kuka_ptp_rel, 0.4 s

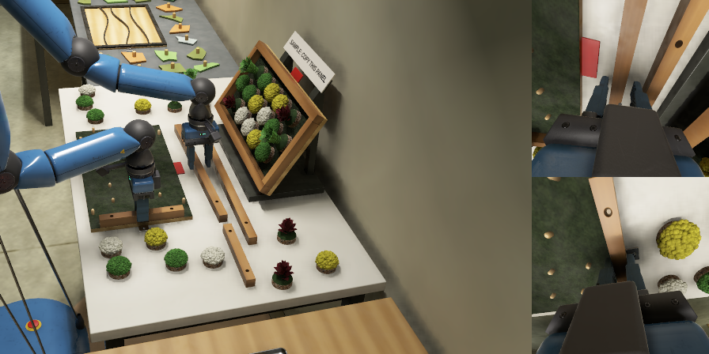R joints -18 -3 98 0 -95 18, 399 -110 34, 0 0 -100, 0 -100 0, 21. L joints -13 32 50 0 -81 105, 594 94 31, 0 0 -100, 100 4 0, 38. Torso joints 785. Base. Camera 218 -1415 1027, 30 78 -55, 95 -31 8

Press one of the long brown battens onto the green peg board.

R: PTP_REL {A1 -0.08, A2 0.24, A3 -1.04, A4 0.02, A5 0.71, A6 0.09}
R: GRIP(9.2)
L: PTP_REL {A1 0.09, A2 1.08, A3 -3.75, A4 0.10, A5 2.56, A6 -0.12}
L: GRIP(32.4)
